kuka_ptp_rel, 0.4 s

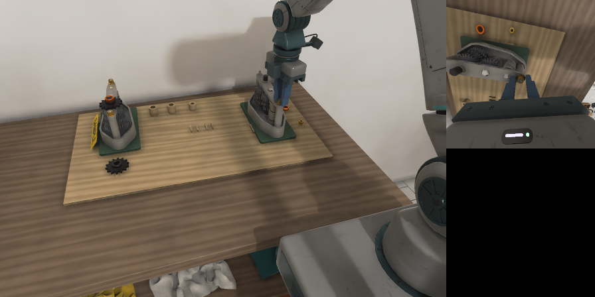R joints 3 33 10 102 -8 46 -92, 569 46 144, 0 0 -100, -97 -23 0, 21. Torso joints 555. Base. Camera -132 403 613, 74 -20 -64, -27 -96 -1

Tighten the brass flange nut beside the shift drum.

PTP_REL {A1 5.10, A2 0.79, A3 6.95, A4 -0.02, A5 -5.38, A6 0.67, A7 -25.15}
